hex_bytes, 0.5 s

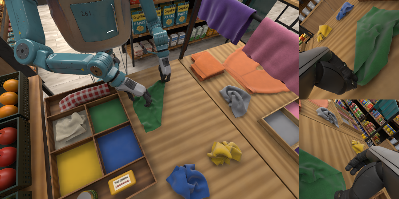R -23 507 312, 14 99 -4, 93 -14 -34, 50, tips 15 14 124, 21 79 125, 4 79 125. L 101 597 514, 0 100 0, -42 0 91, 0, tips 12 -40 124, 21 -48 125, 5 -49 124. Base. Camera 1379, 3 85 53, 100 -4 0

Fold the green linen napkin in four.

A4759374292D7EC8C6793800800800800800800800800800800800800800800800FFF800800800800800800800800800800800800
